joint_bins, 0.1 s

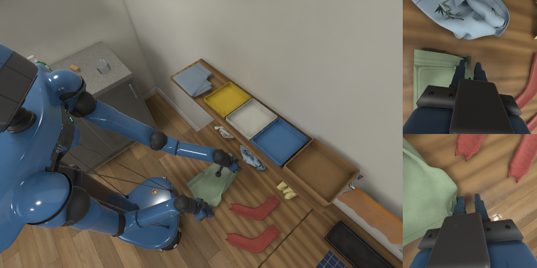R joints 0 -8 112 -9 -74 -6, 494 -248 30, 51 -15 -85, 5 -98 20, 24. L joints -26 44 38 -12 -54 49, 718 -49 31, 49 -4 -87, 26 -95 19, 24. Torso joints 659. Base. Camera 489 -466 1138, 6 54 -84, 97 -25 -9

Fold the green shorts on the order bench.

131 129 128 130 128 125 66 128 129 128 130 128 124 65 128 128 128 128
